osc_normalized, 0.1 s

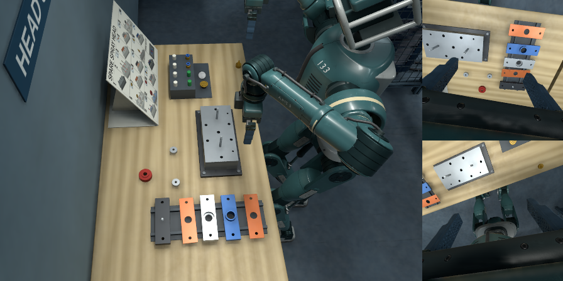R 348 -66 446, 0 0 -100, 0 -100 0, 110. L 345 236 338, 0 0 -100, 0 100 0, 110. Base. Camera 464 872 1179, -2 -56 -83, -100 -4 5

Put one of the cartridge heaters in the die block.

[0.000, 0.000, 0.000, 0.000, 0.000, 0.000, -1.00, 0.000, 0.000, 0.000, 0.000, 0.000, 0.000, -1.00, 0.055, -0.026, 0.010]
